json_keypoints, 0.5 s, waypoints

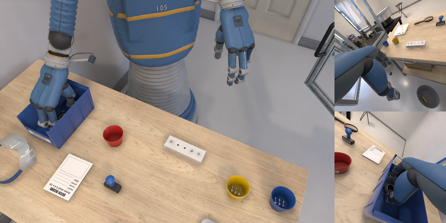R 535 -526 898, -1 0 -100, 71 -70 0, 52, tips 27 32 198, 42 108 200, 11 111 200, -19 69 90. L 576 132 1023, 0 0 -100, -100 0 0, 125, tips 26 1 198, 41 -150 200, 11 -151 199, -18 -65 106. Camera 1269 -324 1761, -59 18 -79, 30 95 0
{"right": {"points": [535.8, -526.4, 1018.2, 509.5, -501.3, 898.3, 560.8, -551.6, 898.0], "thumb": [26.8, 32.0, 198.4], "index": [41.9, 108.1, 199.6], "middle": [11.1, 111.4, 199.7], "ring": [-19.3, 69.4, 89.7]}, "left": {"points": [575.9, 131.6, 1143.4, 503.6, 131.9, 1023.2, 648.9, 131.3, 1023.6], "thumb": [26.2, 0.8, 198.1], "index": [41.5, -150.0, 199.8], "middle": [11.4, -150.8, 199.4], "ring": [-18.3, -65.0, 106.1]}}

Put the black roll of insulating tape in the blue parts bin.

{"right": {"points": [535.7, -526.4, 1018.0, 503.3, -495.2, 898.2, 566.9, -557.5, 897.8], "thumb": [26.8, 22.9, 198.5], "index": [42.1, 121.8, 199.8], "middle": [11.1, 122.6, 199.8], "ring": [-19.3, 67.9, 94.7]}, "left": {"points": [575.9, 131.7, 1143.4, 503.5, 132.0, 1023.3, 648.8, 131.4, 1023.6], "thumb": [26.1, 0.8, 198.1], "index": [42.1, -150.8, 199.4], "middle": [11.4, -150.7, 199.4], "ring": [-18.3, -65.0, 106.0]}}
